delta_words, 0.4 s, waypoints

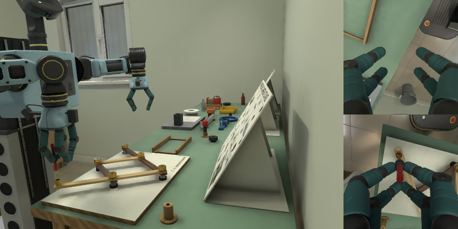R -296 217 604, -4 100 3, 13 -3 99, 8, tips 19 -13 130, 19 11 130, -19 5 131, -19 -5 131. L -143 177 1070, 0 100 -1, -100 0 -4, 44, tips 18 30 131, 19 -30 131, -19 -30 131, -19 30 131. Base. Camera 326, -1 20 98, 100 5 0

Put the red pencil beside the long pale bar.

R left 1 down 12 near 1 close 8t500514493i500477487m500476486r500525485 L right 0 open 1t500499500m500500500r500500500 B500500500
